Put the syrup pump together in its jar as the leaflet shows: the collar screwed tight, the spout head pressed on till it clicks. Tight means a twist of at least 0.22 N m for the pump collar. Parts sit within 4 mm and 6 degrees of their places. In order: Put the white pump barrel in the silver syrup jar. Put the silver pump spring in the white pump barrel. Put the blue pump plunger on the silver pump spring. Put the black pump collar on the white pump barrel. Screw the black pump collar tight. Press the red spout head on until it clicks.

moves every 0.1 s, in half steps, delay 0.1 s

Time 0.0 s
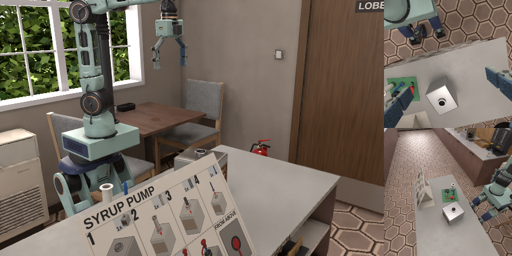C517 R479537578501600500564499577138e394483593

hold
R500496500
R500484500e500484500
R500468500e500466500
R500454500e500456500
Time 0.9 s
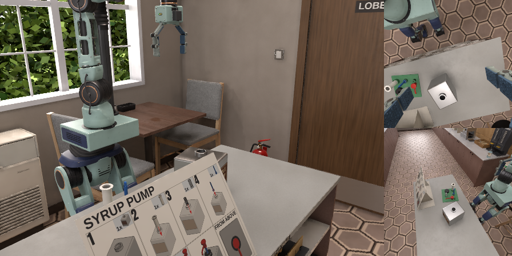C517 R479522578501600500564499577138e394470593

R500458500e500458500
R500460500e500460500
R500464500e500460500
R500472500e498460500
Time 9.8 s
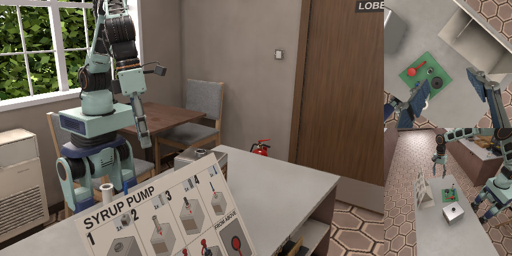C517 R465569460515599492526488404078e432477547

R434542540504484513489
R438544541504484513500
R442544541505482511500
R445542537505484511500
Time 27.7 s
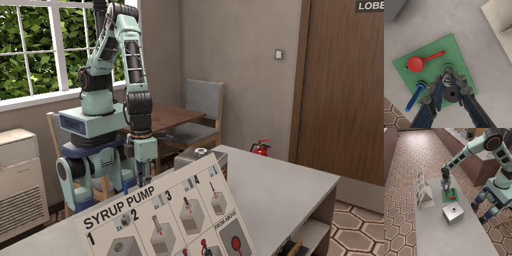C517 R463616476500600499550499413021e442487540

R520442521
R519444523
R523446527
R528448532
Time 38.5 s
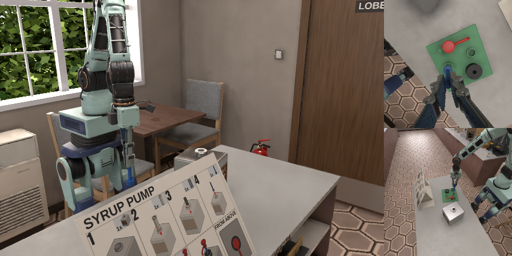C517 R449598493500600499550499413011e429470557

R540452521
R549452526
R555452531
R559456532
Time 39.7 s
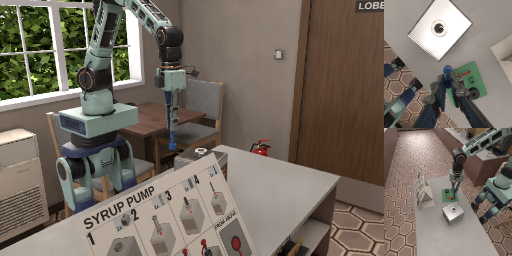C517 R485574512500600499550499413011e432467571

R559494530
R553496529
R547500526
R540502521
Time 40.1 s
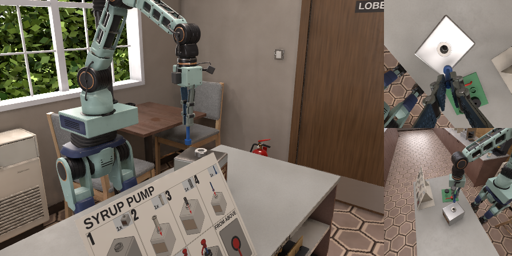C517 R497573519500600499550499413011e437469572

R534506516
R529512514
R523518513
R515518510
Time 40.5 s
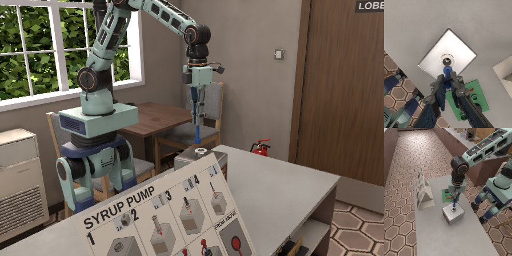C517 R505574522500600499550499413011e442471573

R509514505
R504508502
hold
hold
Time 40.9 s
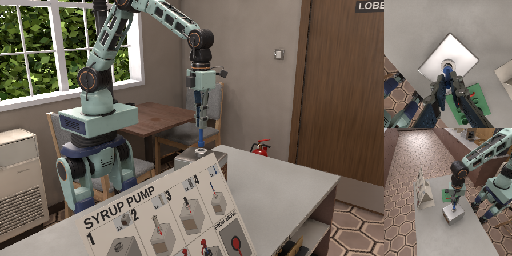C517 R507578524500600499550499413011e444472573

hold
R500502500
R500504498
R500508498
R500510498
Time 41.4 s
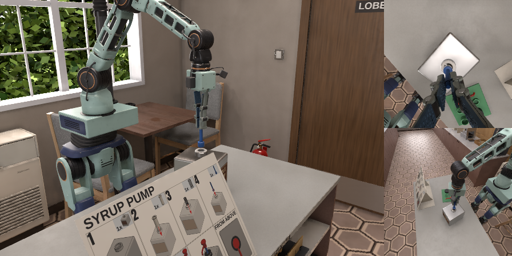C517 R507578524500600499550499413011e444472573

R498512500
R500512500
R500512500
R500512500
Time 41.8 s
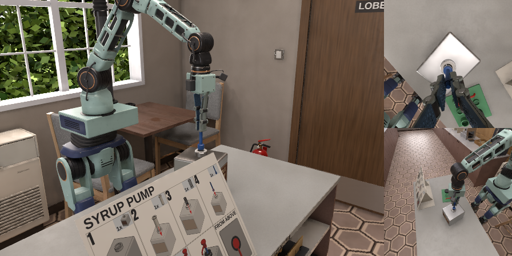C517 R507581524500600499550499413011e445473572

R500510500
R500510500
R498510500
R498510500
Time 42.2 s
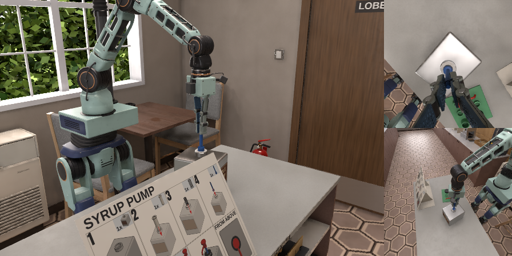C517 R507583524500600499550499413011e445473572

R500508500
R500506500
hold
hold
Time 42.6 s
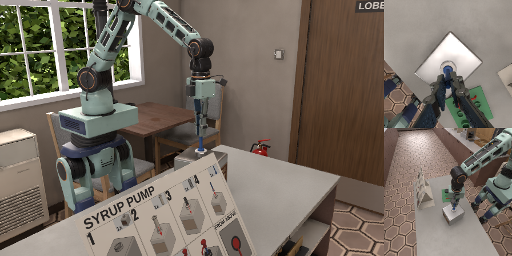C517 R507585524500600499550499413011e446474572

hold
R500504500
R500508500
R500514500
R500516498
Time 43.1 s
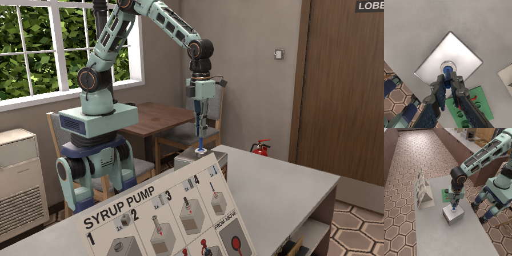C517 R507586524500600499550499413011e447474571

R500516498
R500516500
R500516502
R500516502
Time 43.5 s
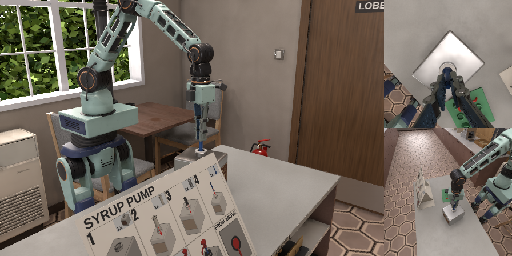C517 R507589523500600499550499413011e448475571

R500514502
R500510500
hold
R500502500
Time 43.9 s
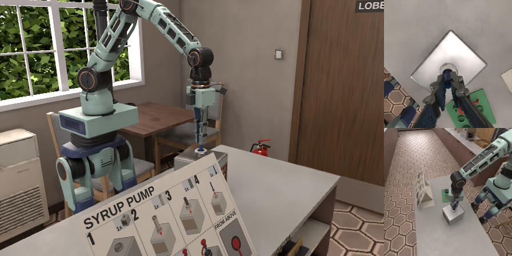C517 R507592524500600499550499413011e449476571

hold
hold
R500502500500500500517
hold
hold
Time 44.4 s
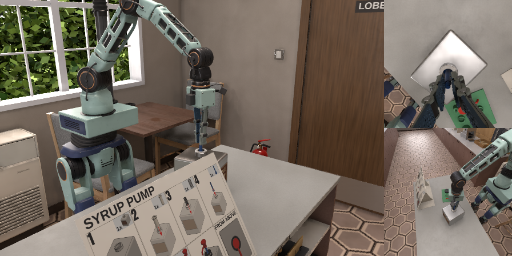C517 R507592524500600499550499413019e449476571

hold
hold
hold
R500488500
R500476500
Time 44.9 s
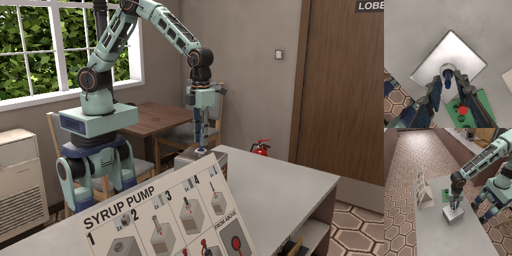C517 R507592524500600499550499413028e448476571

R500468498
R500468498
R500468498
R498468498
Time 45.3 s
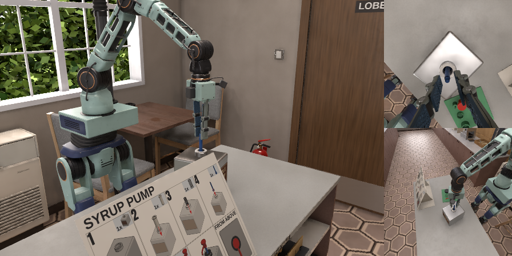C517 R507585523500600499550499413028e446474572

R498474498
R498482498500498502504
R495492495500488502500
R489496489500478500500
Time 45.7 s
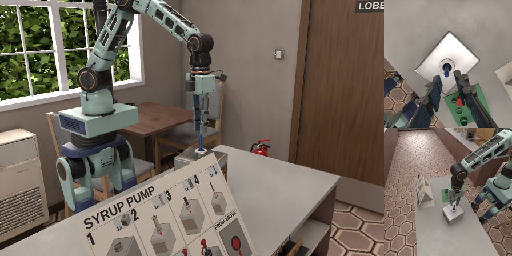C517 R507580523500600499552499414031e445473572

R480496479500474500500
R471494472502470500503
R464496467502468500500
R458498463500468500504
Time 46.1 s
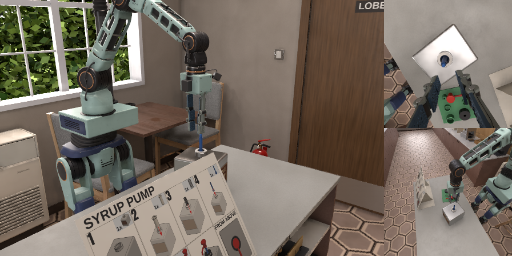C517 R502579518500600499568500427035e442472570

R453498460500468500500
R453498460500468500503
R456500462500466500500
R462502465500464500504
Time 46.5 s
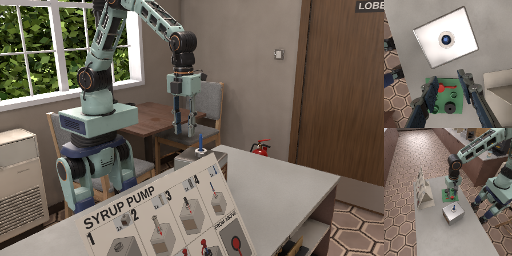C517 R492579509500600499584499446042e437471566

R464504465500464500500
R464508465500464500504
R462512465500464500500
R460516463498462500504
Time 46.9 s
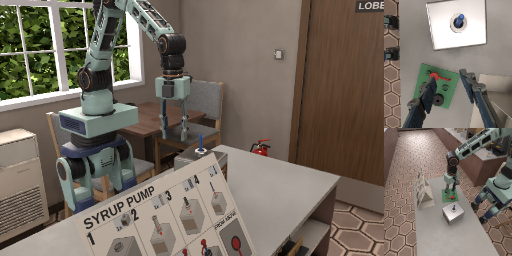C517 R484580501501600500596499471051e434470562

R460522463498462500500
R460526465500462502503
R460528465500462502500
R462530465500462500504
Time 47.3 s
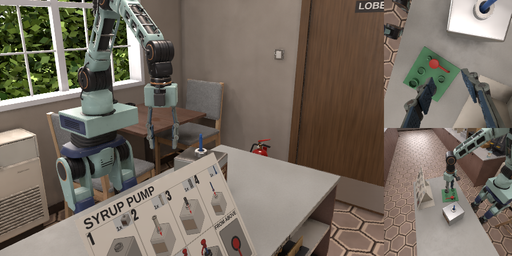C517 R475585493500600499600500500058e432471557

R464534465500462500500
R462536465500462500504
R464538467500462500500
R464538469500462500504e482514466
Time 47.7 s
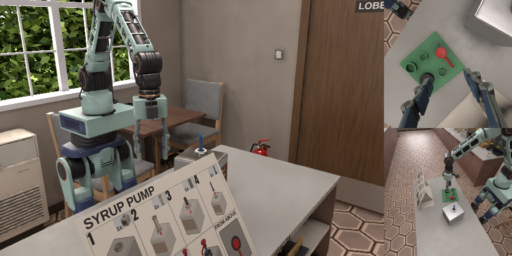C517 R467593486501600500596499529066e430474550

R468536470498462500500
R468536470498462500503
R469536472500462500500
R469536474500464500500
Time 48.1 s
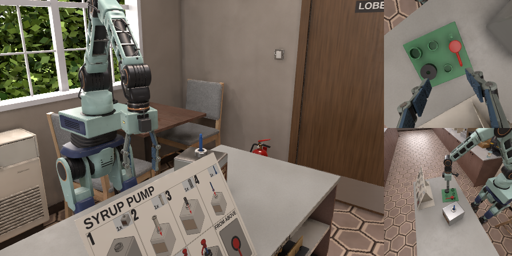C517 R460601479501600500583499555073e427478542

R471534476500466500500
R472536478500464500500
R475534477498466500500
R475536477498466500500
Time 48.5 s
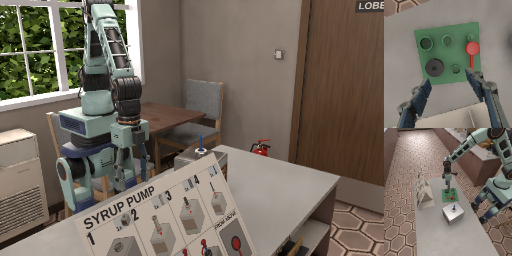C517 R454609474501600501566499575073e424482535

R476538479500468500500
R480542481500468500500
R482542482500468500500
R484538484500472500500
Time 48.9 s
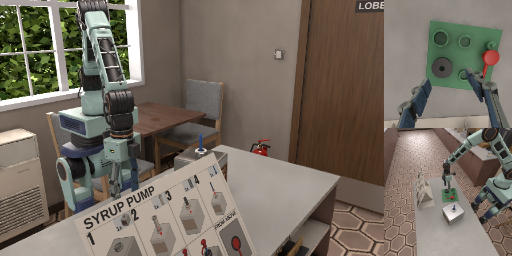C517 R449619469501600501542499591073e420489527

R487538488498472500500
R491538493498474500500
R496536498500486500500
R500534498
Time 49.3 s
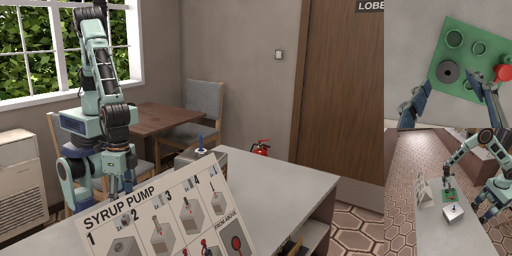C517 R447626467500600501526499596073e419493523

R500532500
R500530500
R500530500
R500528500
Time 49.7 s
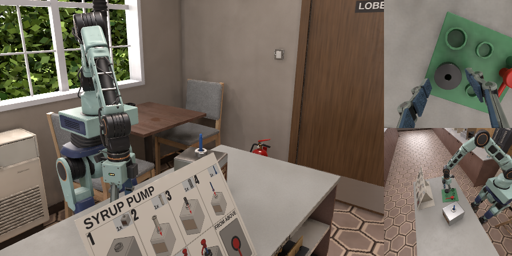C517 R447633467501600501526499597073e420497520

R500526500
R500522500
hold
R498502502
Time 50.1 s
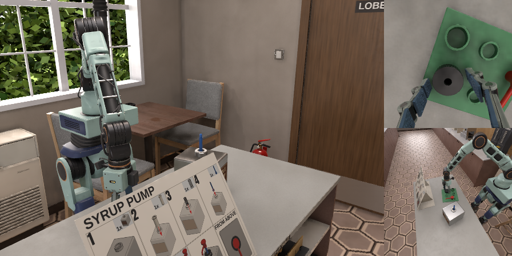C517 R447638467501600501526499597073e421501518

R498500502
hold
R500500500500498500491
R500500500
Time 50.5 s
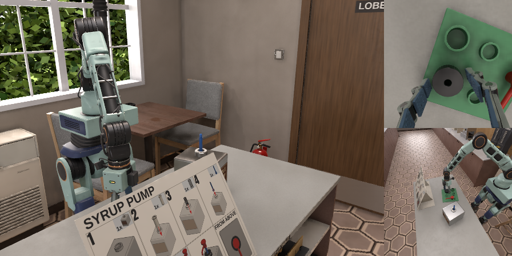C517 R447638467501600501526499597073e421501518

hold
hold
R500500500500502500485
hold
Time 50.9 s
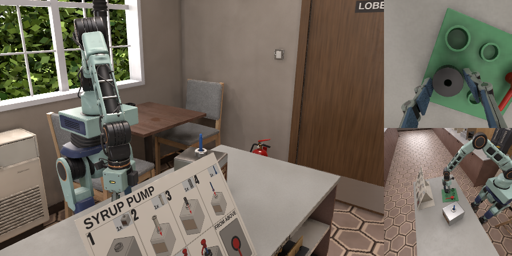C517 R447638467501600501526499597059e421501518

hold
hold
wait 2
R500490500500500500490
R498480500
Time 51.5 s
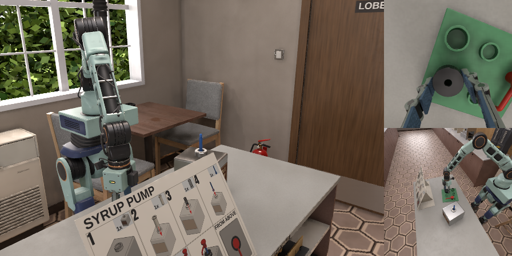C517 R447638467501600501526499597057e421501518

R500472500
R502472500500498500500
R502470500500496500500
R502468502500492500500
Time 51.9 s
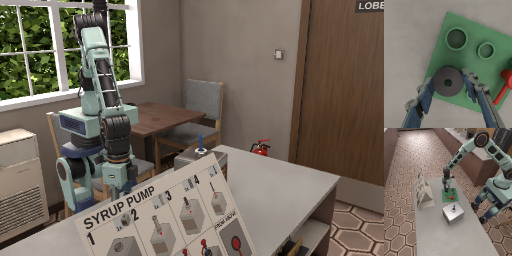C517 R447633467501600500526499597056e420497520

R503466504500484500500
R505466505502478500500
R507466505502474500500
R511464507500472500500
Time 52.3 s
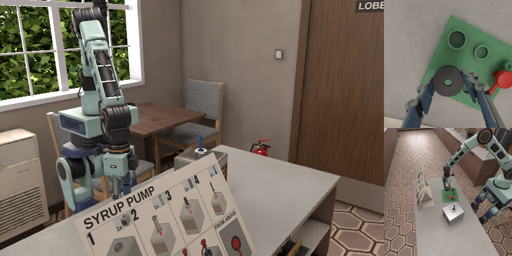C517 R448626468501600501515499599056e418493522

R513460512500470500500
R516456516500468500500
R518456518500468500500
R522458521502468500500
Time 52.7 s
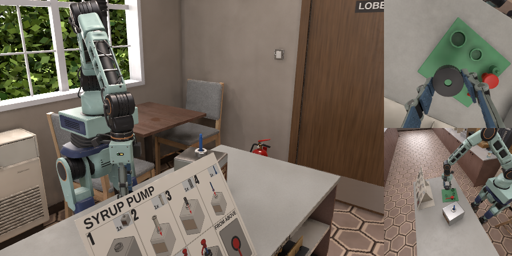C517 R450617470500600500492500600056e416488526

R522458521502468500500
R524456521500466500500
R525458523500464500500
R527460526502464500500
